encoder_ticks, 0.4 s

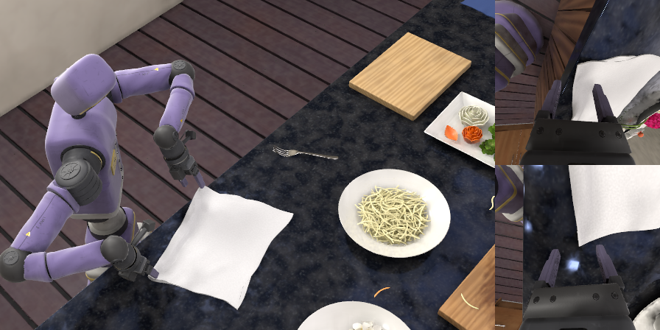R joints 105 127 -107 140 -88 77 -53, 171 -296 53, 18 26 -95, 90 -42 5, 57. L joints 92 22 -97 127 65 -82 172, 288 -17 52, 28 -13 -95, 86 -40 31, 50. Torso joints 397. Camera 503 -1168 1440, -3 66 -75, 100 -3 -6
3243,3493,834,3639,1050,2920,1443,57,3089,2297,940,3488,2790,1118,4010,50,397

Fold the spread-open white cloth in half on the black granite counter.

3273,3328,942,3543,1131,2994,1587,63,3133,2213,996,3426,2887,1079,4009,50,397
